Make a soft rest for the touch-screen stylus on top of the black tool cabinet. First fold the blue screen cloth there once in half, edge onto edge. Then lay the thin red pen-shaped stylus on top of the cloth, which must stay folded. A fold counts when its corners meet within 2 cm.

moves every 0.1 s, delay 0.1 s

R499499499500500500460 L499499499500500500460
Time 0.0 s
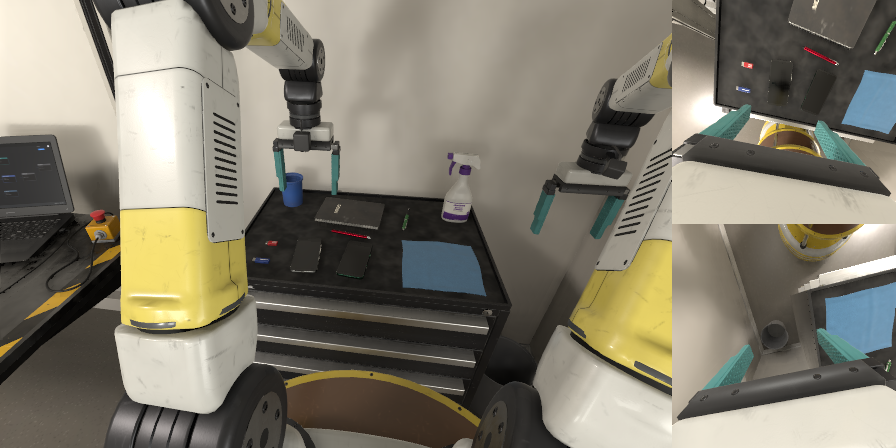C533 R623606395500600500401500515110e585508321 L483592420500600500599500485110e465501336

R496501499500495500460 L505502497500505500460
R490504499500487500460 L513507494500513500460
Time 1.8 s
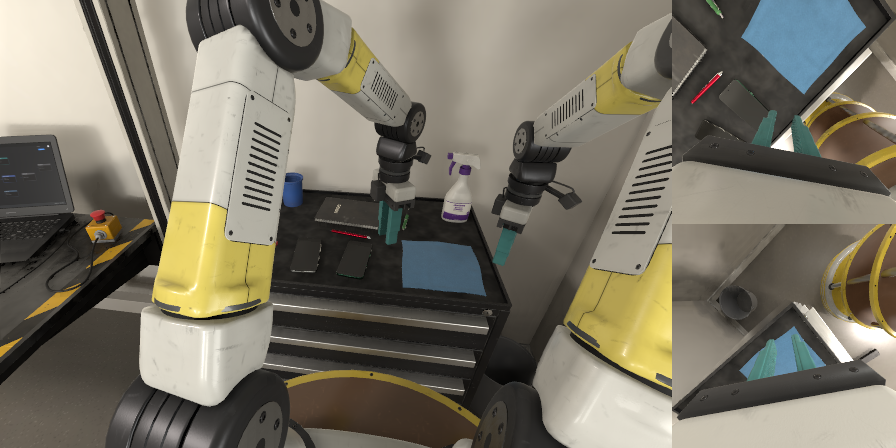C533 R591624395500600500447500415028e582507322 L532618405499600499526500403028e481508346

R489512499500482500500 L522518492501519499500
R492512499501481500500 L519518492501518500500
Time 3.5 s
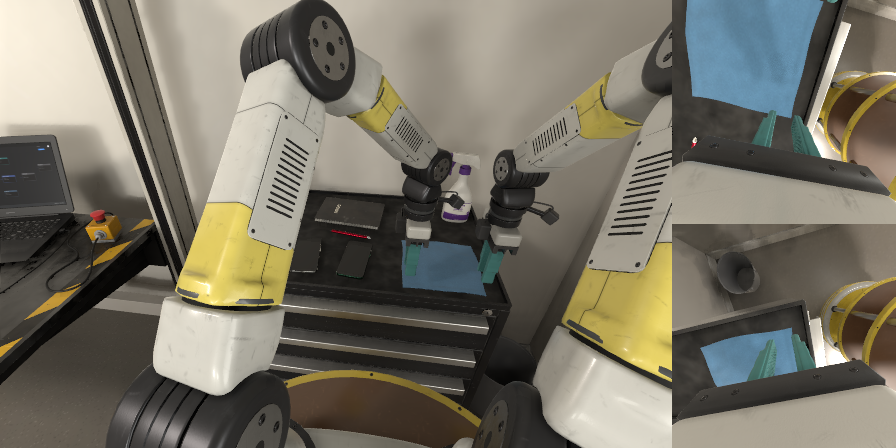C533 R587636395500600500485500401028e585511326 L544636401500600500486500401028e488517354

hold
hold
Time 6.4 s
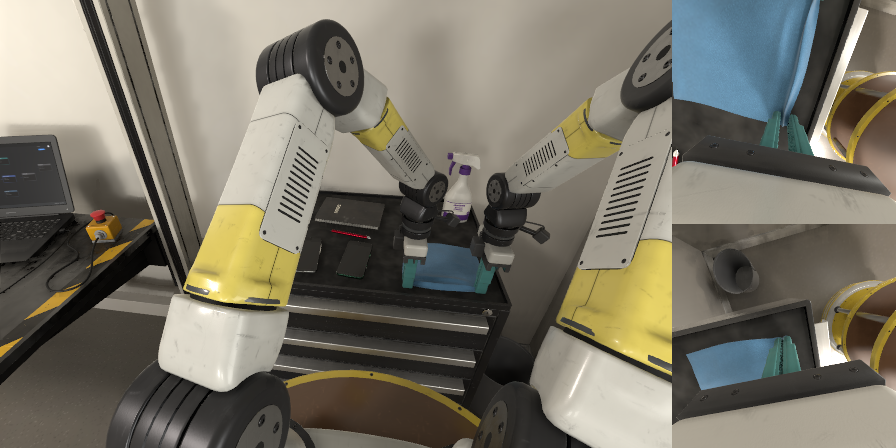C533 R587647395500600500485500401002e587516332 L544647401500600501486501401013e491522359

R499502499500500500504
L499502499499500500497
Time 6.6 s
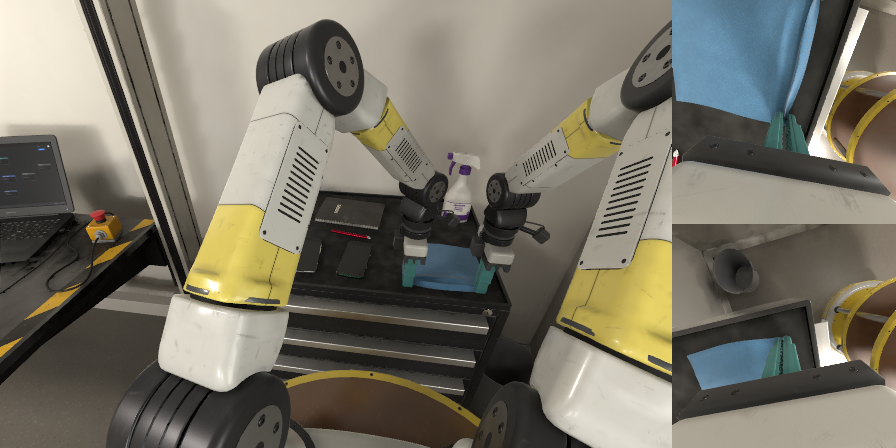C533 R587647395500600500485500401002e587516332 L544647401500600501486501401008e491522359

hold
L498502499500500500497
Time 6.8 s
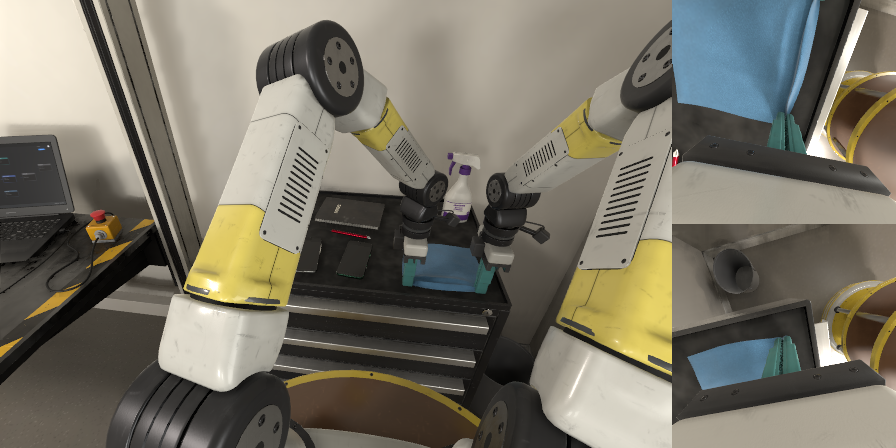C533 R587647395500600500485500401002e587516332 L544647401500600500486500401003e491522359

hold
hold
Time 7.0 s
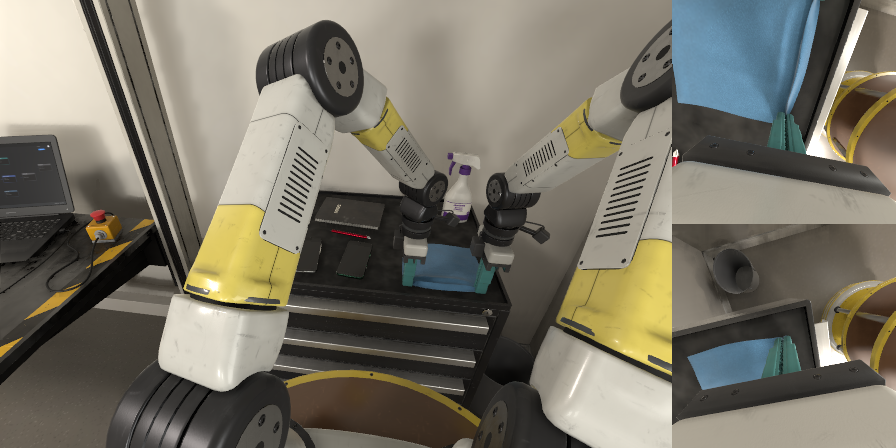C533 R587647395500600500485500401003e587516332 L544647401500600500486500401002e491522359

R499494500 L499494500500500500504
R500485502 L499485502
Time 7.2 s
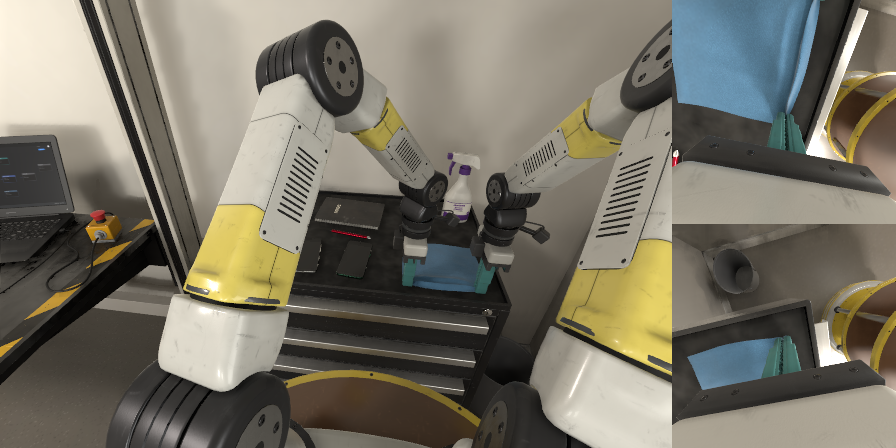C533 R587646395500600500485500401003e587516332 L544646401500600500486500401002e491521358

R501477508501500500500 L500476507501500500500
R501473515 L501472513
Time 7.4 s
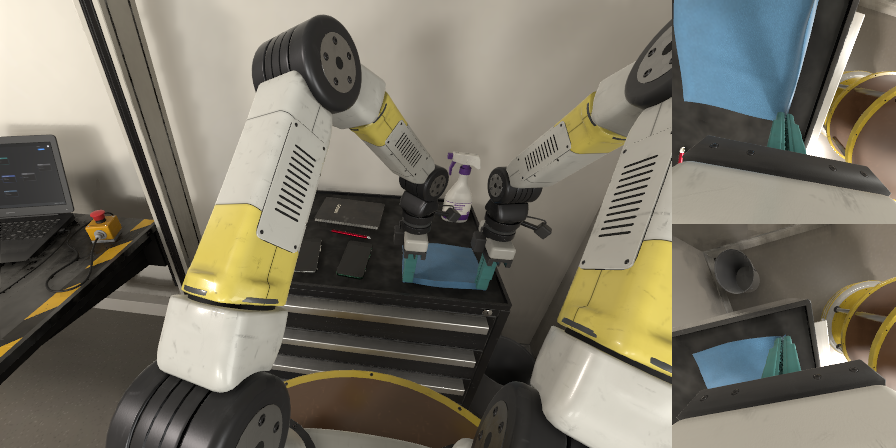C533 R587642396500600501485501401003e586514330 L544641403500600501486501401002e490520357

R503475522502500500500 L503473521501500500500
R503479527 L504477529502501500500
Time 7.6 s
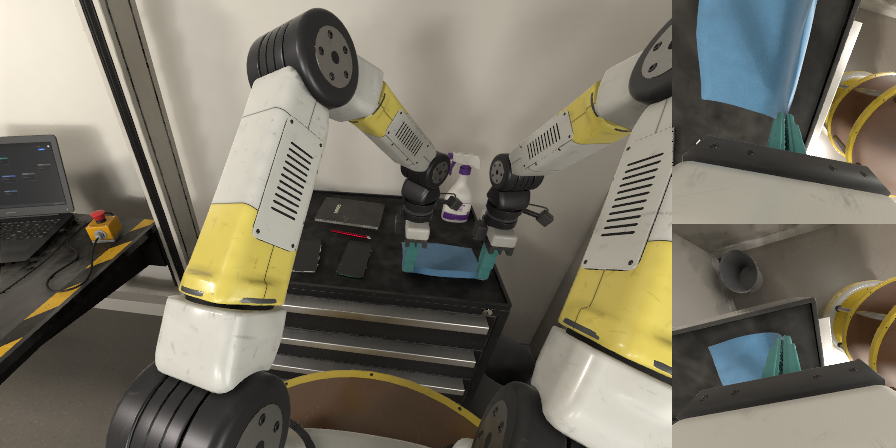C533 R588636401500600502485502401003e586514330 L545636407500600501486501401002e489519357

R504486530502501499500 L504484533503501499500
R504492533502501499500 L504492535
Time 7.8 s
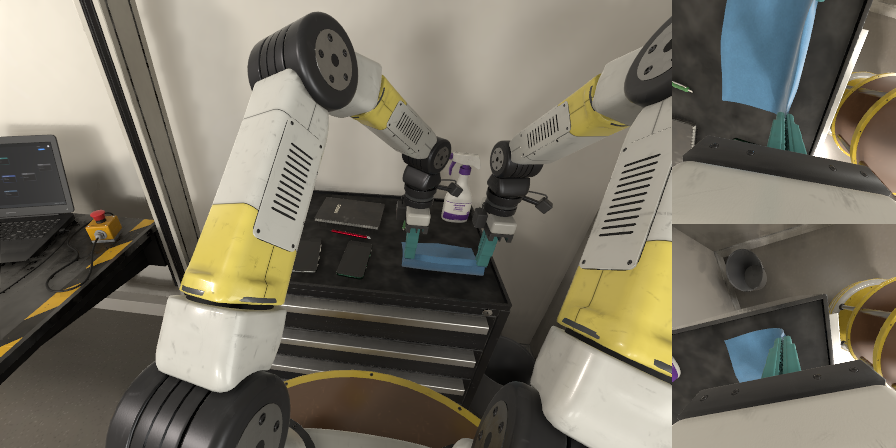C533 R589633408500600503485503401003e586516332 L546632415501600503485503401002e489521359

R504499532502500500500 L504500534502500500500
R504505530503500500500 L504508532503500500500
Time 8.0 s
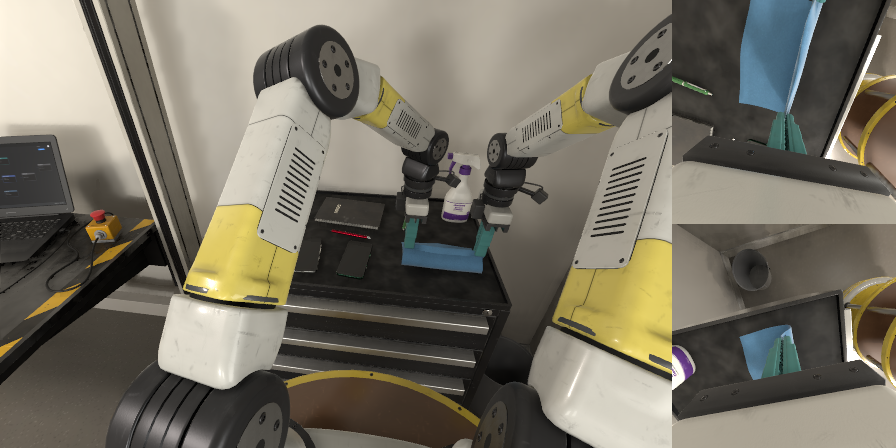C533 R590633415500600504485504401003e586519336 L547632422501600504485504401002e491526362

R504511525503501499500 L504514527
R503515520 L502517520502501499500
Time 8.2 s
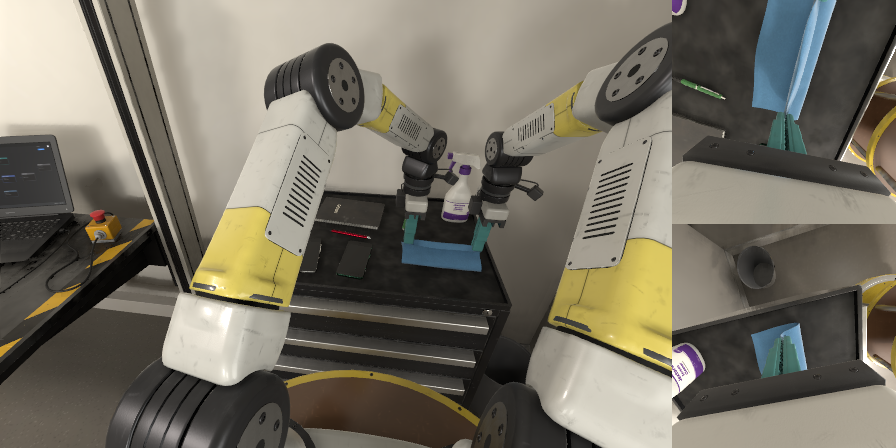C533 R591635421501600506484506401003e586523340 L548635429501600506485506401002e493530365

R502517515502500499500 L501518514502501499500
R500517509 L500517509502500500500
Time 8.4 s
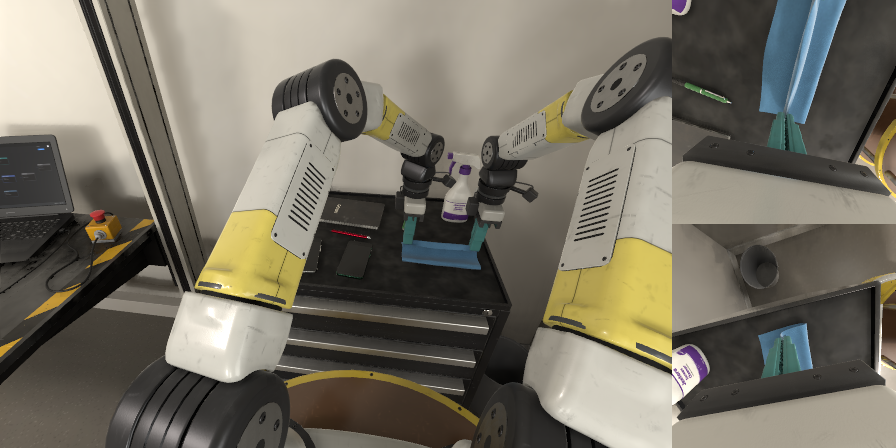C533 R591639425501600507484507401003e587527343 L548639432501600506484507402002e494534367

R500515505502500500500 L500515504502500500500
R500512502 L500513501
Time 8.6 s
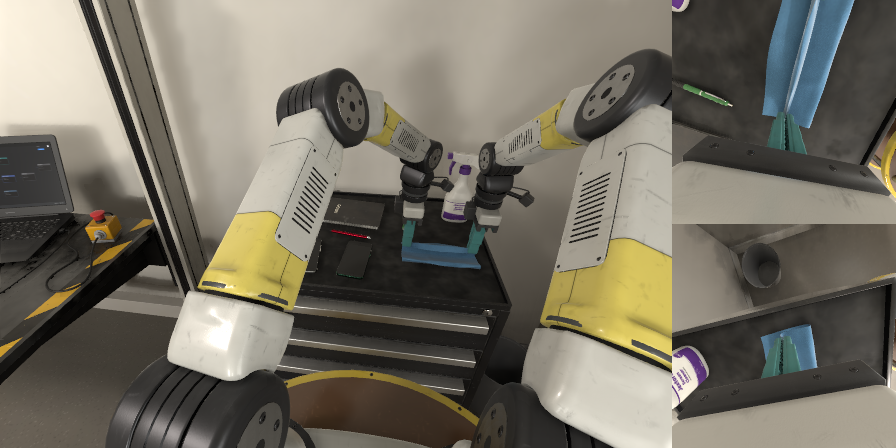C533 R591643426501600508484508402003e587529345 L548643433501600508484508402002e495536368

R499507500 L500507500
hold
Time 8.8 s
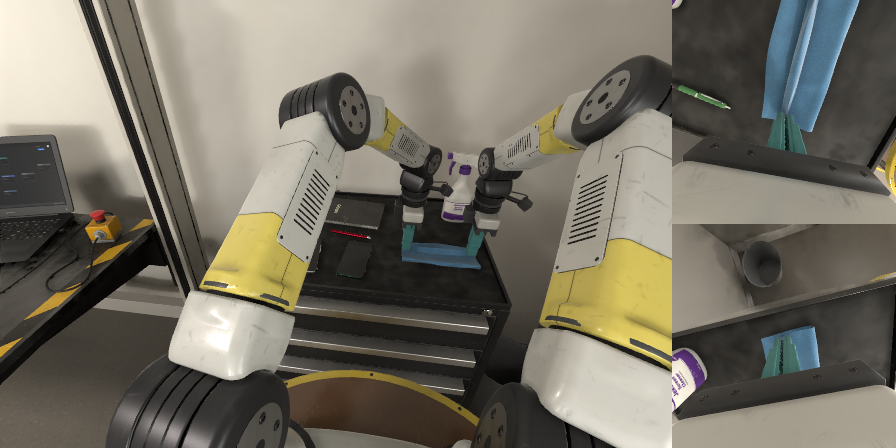C533 R591645426501600508484508402003e587530345 L549645434501600508484508402002e495537368

hold
hold
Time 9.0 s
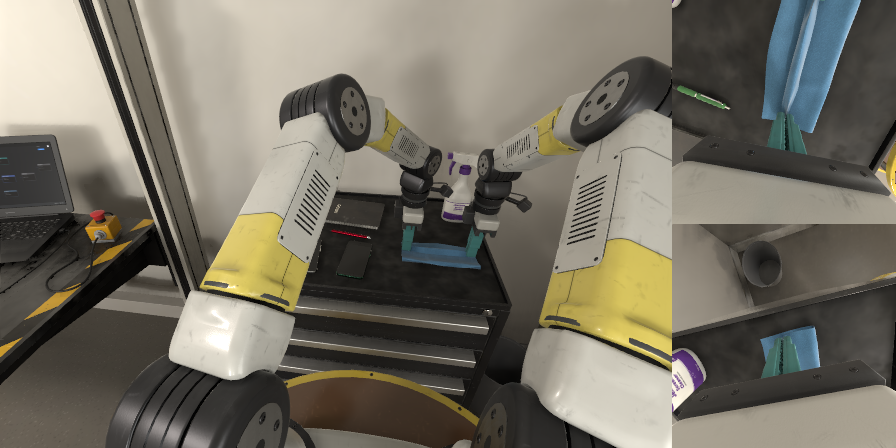C533 R591645426501600508484508402003e587530345 L549645434501600508484508402002e495537368

R499499499500500500516 L499499499500500500516
hold
hold
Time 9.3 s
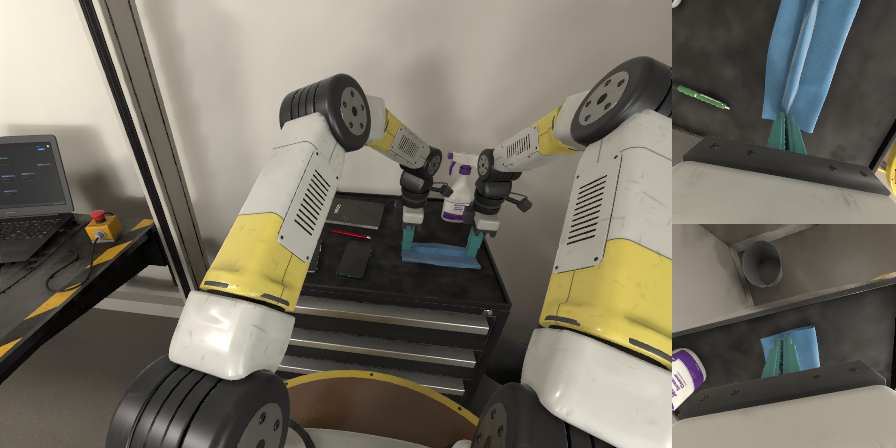C533 R591645426501600508484508402008e587530345 L549645434501600508484508402002e495537368

hold
hold
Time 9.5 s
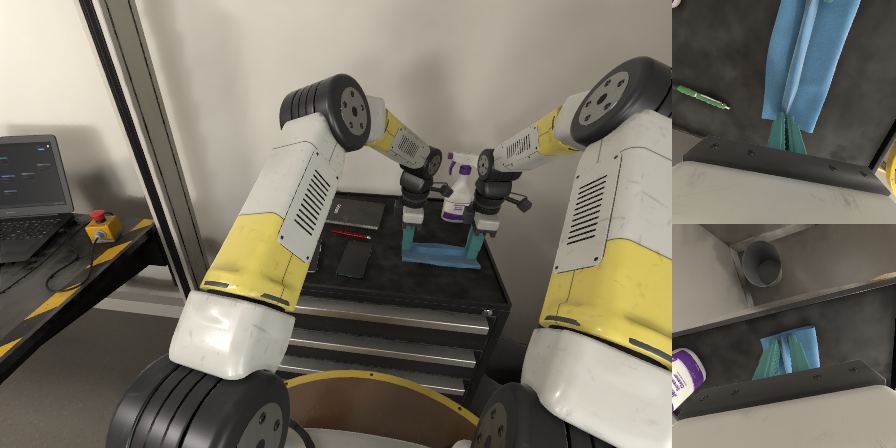C533 R591645426501600508484508402019e587530345 L549645434501600508484508402019e495537368

hold
R500498503501500499500 L499499503501500500500
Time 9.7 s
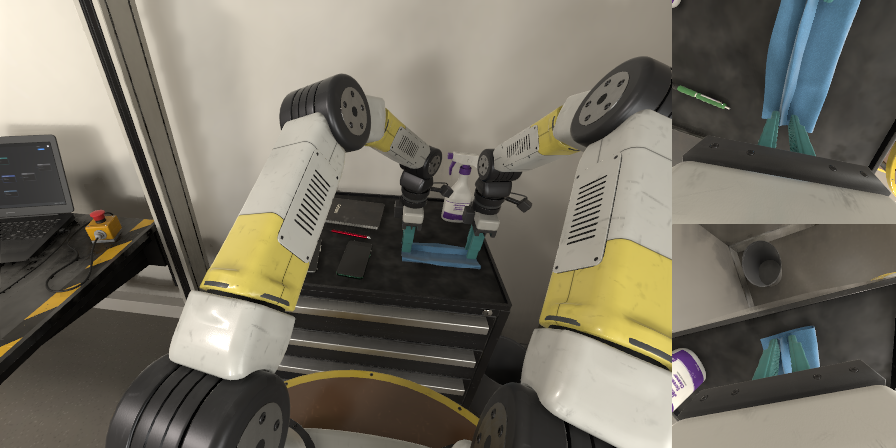C533 R591645426501600508484508402019e587530345 L549645434501600508484508402018e495537368

R501496511503500499500 L501497510502500499500
R502496516504500500500 L502496516503500499500
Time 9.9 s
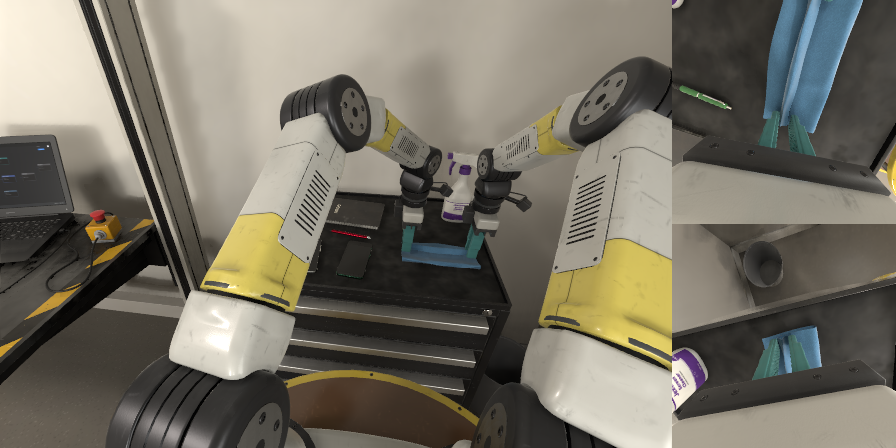C533 R592644429502599510484510402019e587531346 L549644436502600509484510402018e496538369

R502497518503500500500 L502497518504500499500
R502499517503500499500 L502499517504500500500
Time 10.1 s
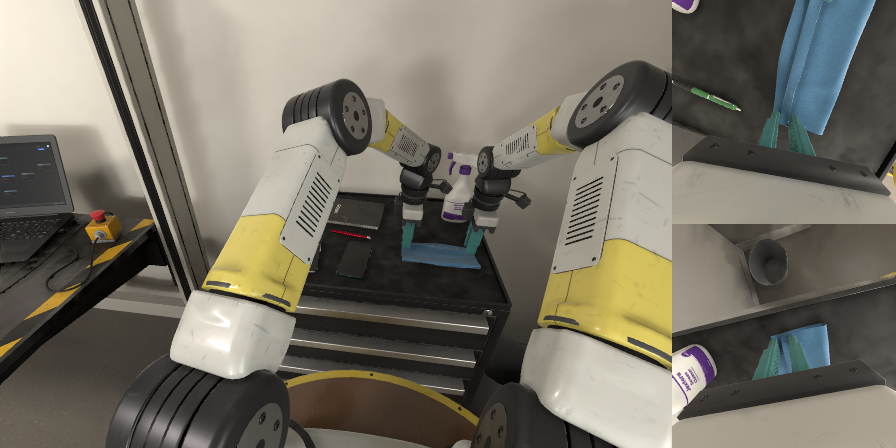C533 R593644433501599512484512402019e587532347 L550644440502599512484512402018e496540370

R501501514 L501501514502500500500
R501503510 L500504510
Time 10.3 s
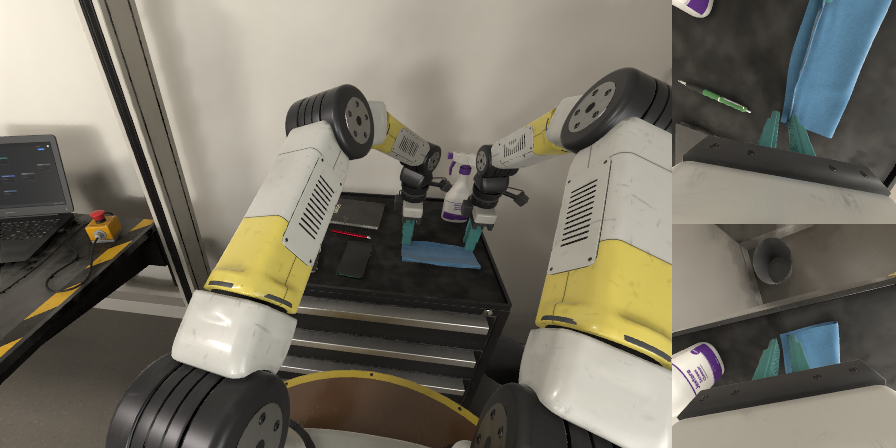C533 R593644436502599514484514402019e587534349 L550644443502599513484514402018e497542371

R500506507 L500506507
R500505504 L500506504
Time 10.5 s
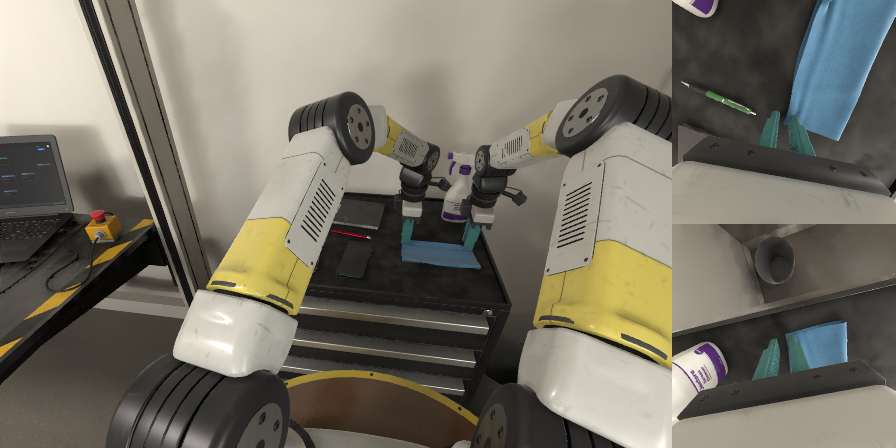C533 R593645438502599514484514402019e587536350 L550646445502599513484514402018e498544371

R500503500
R500495498 L499495499
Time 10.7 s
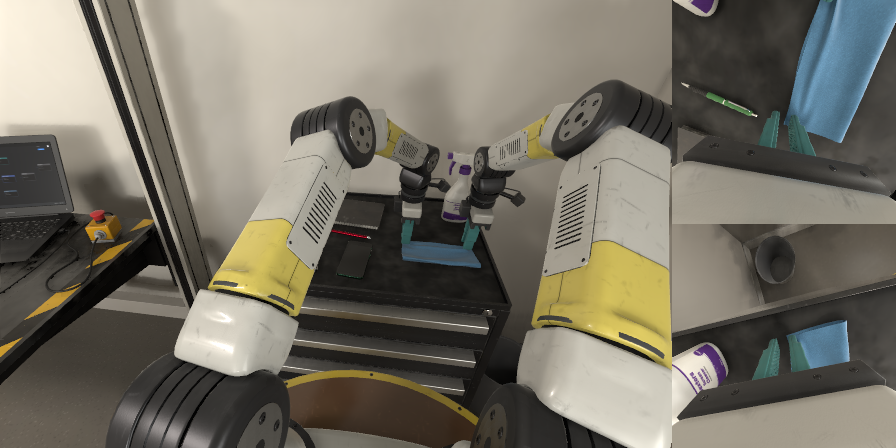C533 R593646439502599514484514402019e587537351 L551646446502599514484514402018e498545372

R499486497 L499485497
R498476494 L498475493
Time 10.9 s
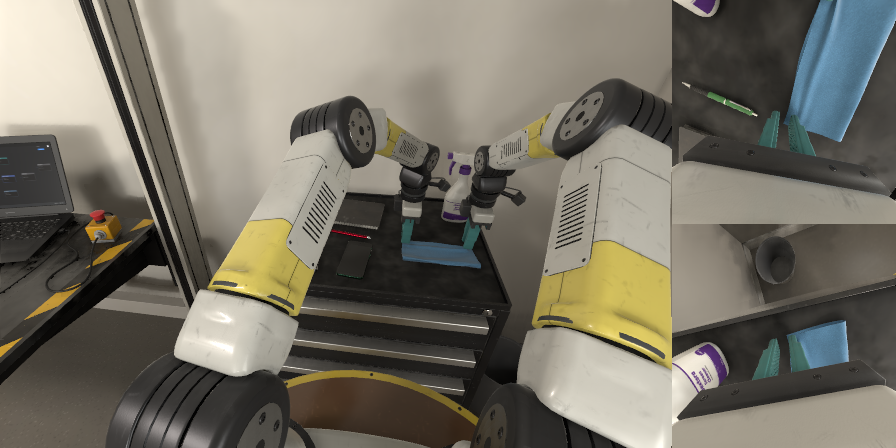C533 R593644438502599514484514402019e586535350 L550644445502599514484514402018e498544371

R497469489 L497469489
R497472487 L497473487
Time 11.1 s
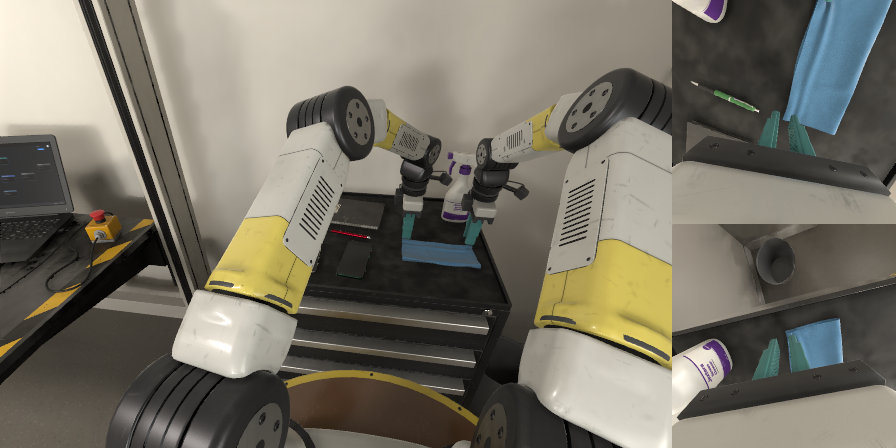C533 R593637436502599514484514402019e586531347 L550637443502599514484514402018e496539369

R498480488 L498481488
R498489492 L499489492
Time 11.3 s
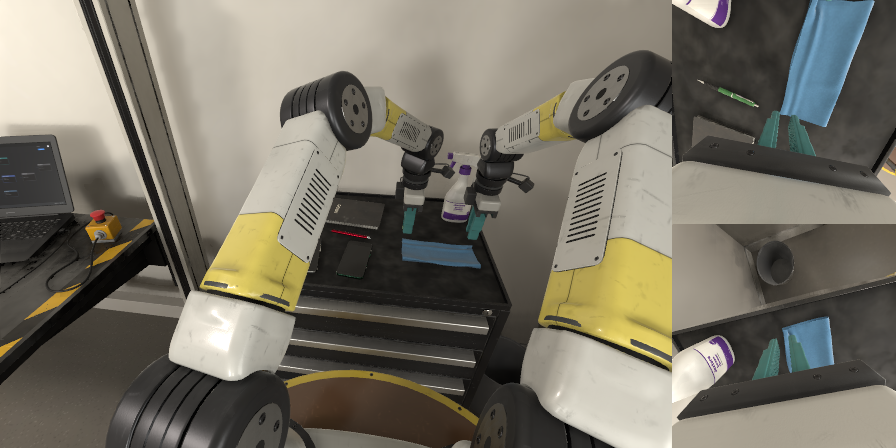C533 R593633434502599514484514402019e586527344 L550633441502599514484514402018e495535367

L499495496
R499499498
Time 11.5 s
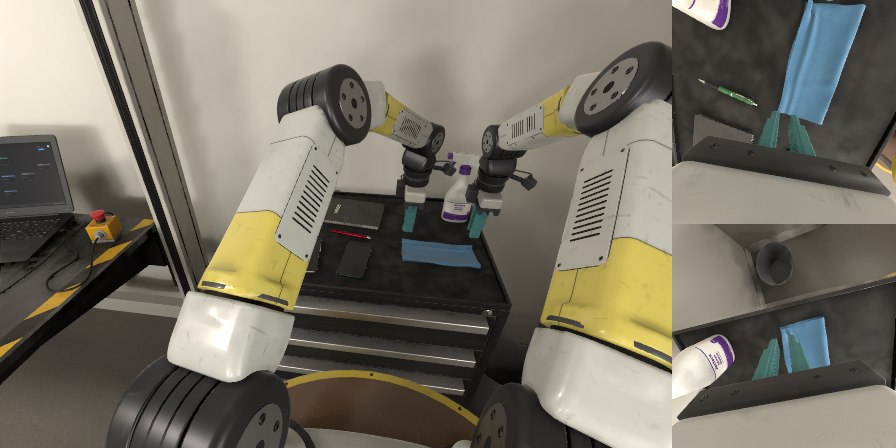C533 R593632433502599514484514402019e586526343 L550632440502599514484514402018e495534366

hold
R499499499
R502493494499500500500 L492498501499501500504
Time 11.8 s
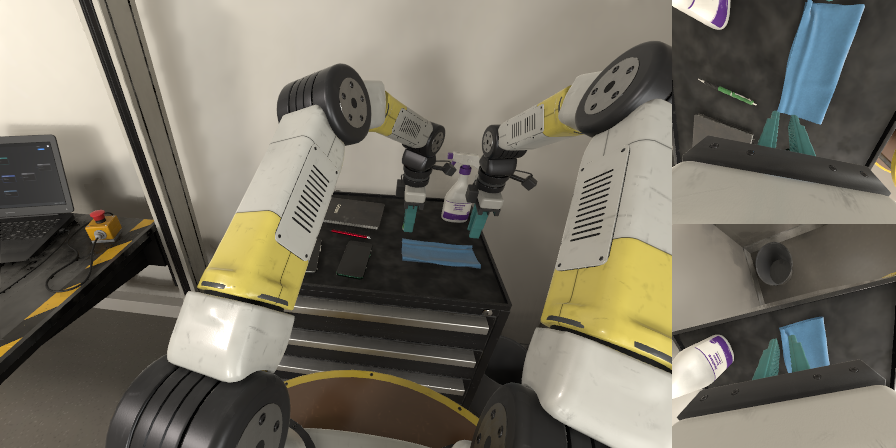C533 R593632433502599514484514402019e586526343 L550632440502599514484514402018e495534366

R507484486497500500500 L480496504497503501500
R513474478496500501500 L468495507496505501500
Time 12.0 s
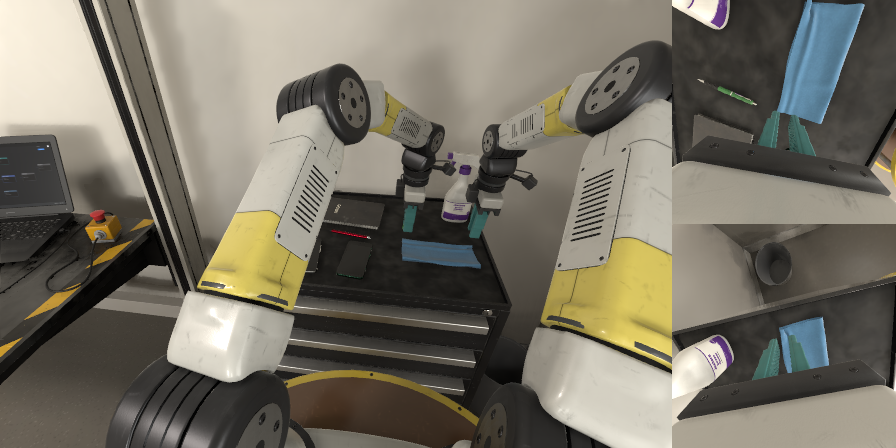C533 R594630431502599513484513402019e586525341 L547632441502599512483512402018e493534367

R516467473495500501500 L460495510496506501500
R517467472495500501500 L455495512496505501500
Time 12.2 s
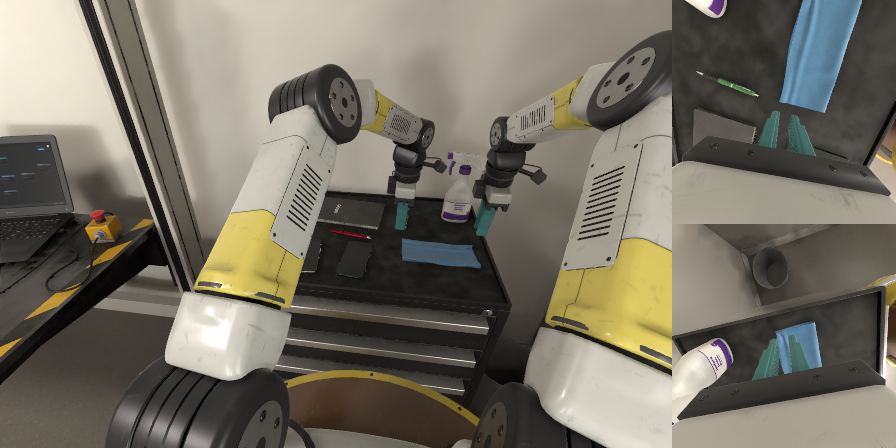C533 R597624426501600510484510402019e587521337 L540631443501600509479509403022e488534369

R515470475495499501500 L454497513495505501500
R512475478495499501500 L456501512495506501500
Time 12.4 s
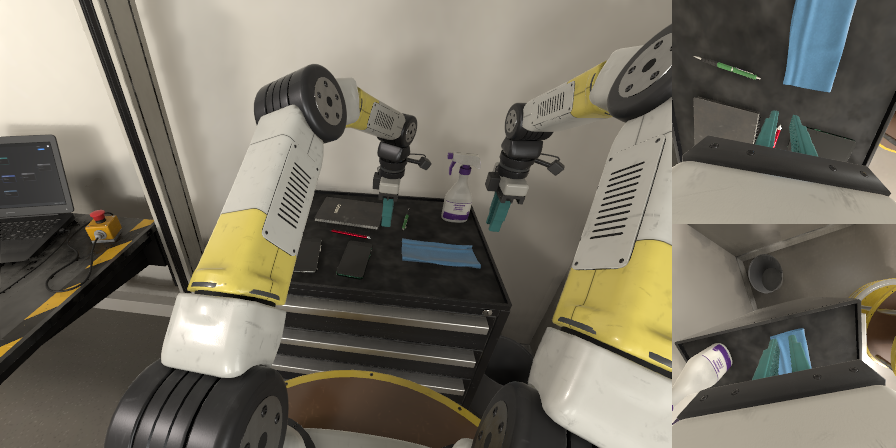C533 R601617420501600506484506401019e588518333 L530630446501600506475506403022e483536371

R510479482495500500500 L459504510496505501500
R507486487496500500500 L464506508497504501500
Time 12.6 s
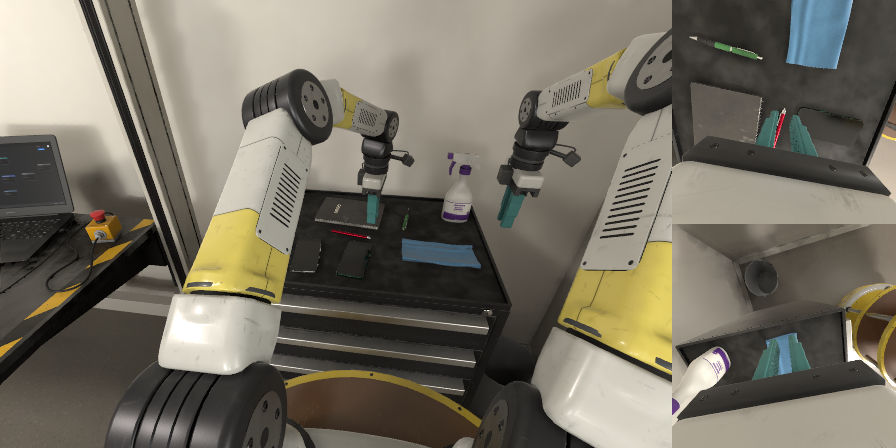C533 R603612416500600503485503401019e588516331 L521630449500600502470502405022e478538373

R503493493 L470507508
L479509506
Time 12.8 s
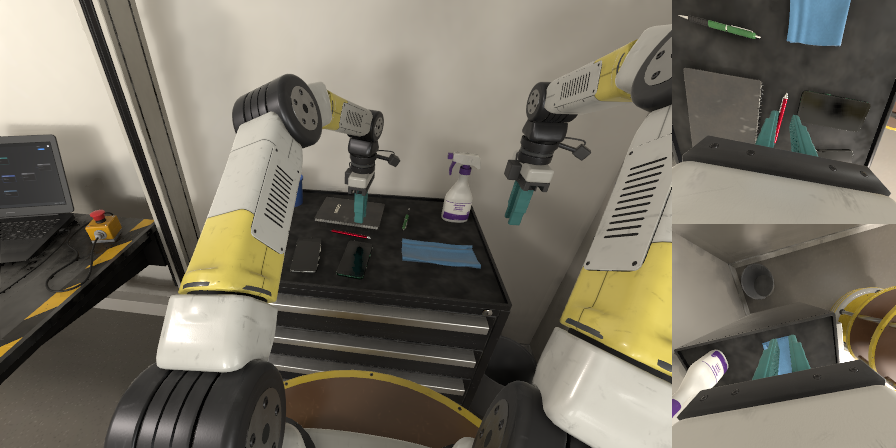C533 R605609414500600500485500401019e589516330 L514632451500600500468500405022e475540374

L487511503
L493509500500500500500
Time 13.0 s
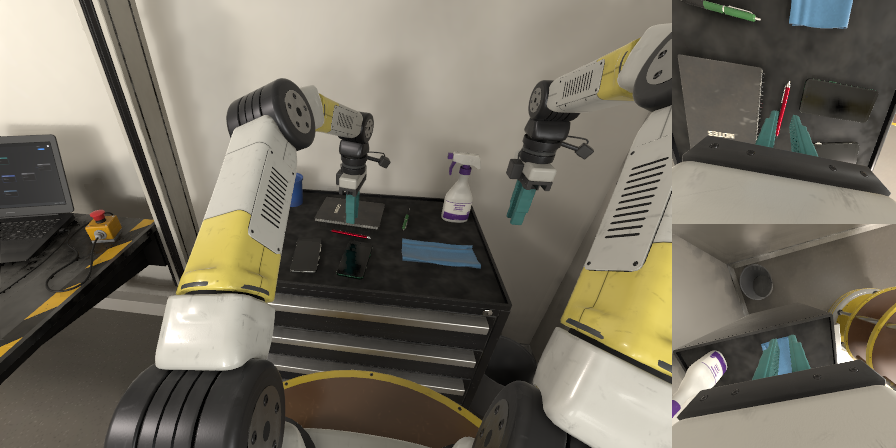C533 R605609414500600500485500401019e589516330 L510634452500600500468500405022e474541375

L497504500
hold
